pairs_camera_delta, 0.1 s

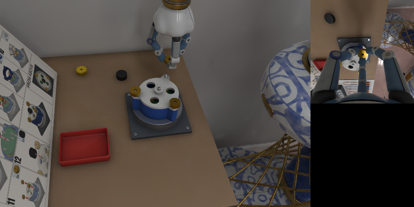R 34 -110 684, -6 65 76, 93 31 -20, 19, tips 0 -17 146, 16 9 146, -15 9 146. Base. Camera 565, 5 -66 -75

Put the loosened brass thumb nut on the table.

position x=+5 y=-13 z=+18 rotation rx=-1.3 ry=+17.1 rz=+19.6 grip=-15 thumb thumb_x=+0 thumb_y=+10 thumb_z=-5 index index_x=-13 index_y=-8 index_z=-7 middle middle_x=+12 middle_y=-5 middle_z=-6 | base forward=+0 left=+0 turn_left=+0.0
